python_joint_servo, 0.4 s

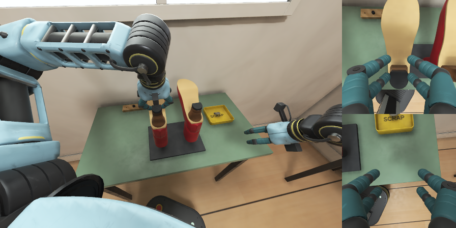R joints 89 73 -83 129 -100 73 -57, 457 -214 913, 38 18 -91, 42 -91 0, 64, tips 19 -40 131, 19 40 131, -19 41 131, -19 -40 131. L joints 127 49 -95 131 -81 100 18, 388 177 1030, 37 21 -90, 50 -86 0, 27, tips 19 22 131, 19 -21 131, -19 -23 131, -19 23 131. Torso joints 598. Base. Head 20 48. Camera 127 26 1297, 63 23 -74, 34 -94 0
right.servo_j([1.549, 1.271, -1.453, 2.250, -1.747, 1.276, -0.998])
right.gripper.move(0.064)
right.move_thumb(0.019, -0.040, 0.131)
right.move_index(0.019, 0.040, 0.131)
right.move_middle(-0.019, 0.041, 0.131)
right.move_ring(-0.019, -0.040, 0.131)
left.servo_j([2.211, 0.864, -1.659, 2.283, -1.416, 1.753, 0.321])
left.gripper.move(0.027)
left.move_thumb(0.019, 0.022, 0.131)
left.move_index(0.019, -0.021, 0.131)
left.move_middle(-0.019, -0.023, 0.131)
left.move_ring(-0.019, 0.023, 0.131)
torso.move(0.598)
base.move(0.000, 0.000, 0.000)
head.move(0.346, 0.838)

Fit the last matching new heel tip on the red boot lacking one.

right.servo_j([1.546, 1.271, -1.456, 2.250, -1.751, 1.272, -0.998])
right.gripper.move(0.065)
right.move_middle(-0.019, 0.042, 0.131)
left.servo_j([2.213, 0.864, -1.687, 2.298, -1.431, 1.730, 0.332])
left.move_index(0.019, -0.022, 0.131)
left.move_middle(-0.019, 0.005, 0.119)
left.move_ring(-0.019, -0.006, 0.119)
torso.move(0.600)
